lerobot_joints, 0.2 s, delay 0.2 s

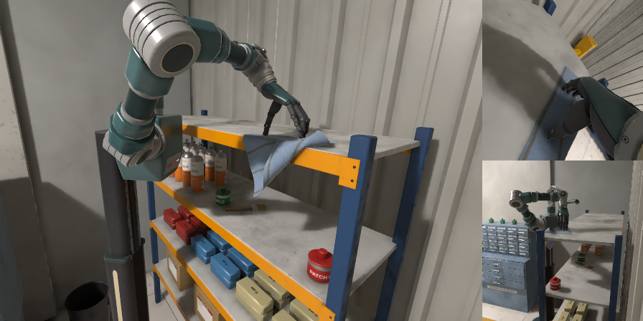R joints 141 35 -108 109 95 -92 87, 484 -90 1414, -1 -6 -100, 94 -35 1, 93, tips 15 -8 124, 22 100 125, 5 100 125, -13 100 121, -28 100 105. Torso joints 873. Camera 427 -751 1490, -9 97 -24, 99 10 3
{"j1.pos": 140.7, "j2.pos": 34.7, "j3.pos": -107.7, "j4.pos": 109.2, "j5.pos": 94.9, "j6.pos": -92.2, "j7.pos": 86.7, "grip.pos": 97, "thumb_x.pos": 15.3, "thumb_y.pos": -7.7, "thumb_z.pos": 123.9, "index_x.pos": 21.5, "index_y.pos": 100.1, "index_z.pos": 125.4, "middle_x.pos": 4.6, "middle_y.pos": 100.4, "middle_z.pos": 125.1, "ring_x.pos": -12.9, "ring_y.pos": 100.3, "ring_z.pos": 121.1, "little_x.pos": -28.2, "little_y.pos": 99.9, "little_z.pos": 104.8, "t1.pos": 872.9}

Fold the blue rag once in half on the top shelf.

{"j1.pos": 141.5, "j2.pos": 32.3, "j3.pos": -109.9, "j4.pos": 107.7, "j5.pos": 97.5, "j6.pos": -98.8, "j7.pos": 98.5, "grip.pos": 93, "thumb_x.pos": 15.9, "thumb_y.pos": -4.4, "thumb_z.pos": 125.1, "index_x.pos": 21.8, "index_y.pos": 98.7, "index_z.pos": 125.7, "middle_x.pos": 4.5, "middle_y.pos": 99.9, "middle_z.pos": 126.0, "ring_x.pos": -13.0, "ring_y.pos": 100.5, "ring_z.pos": 121.1, "little_x.pos": -28.1, "little_y.pos": 100.2, "little_z.pos": 104.8, "t1.pos": 872.6}
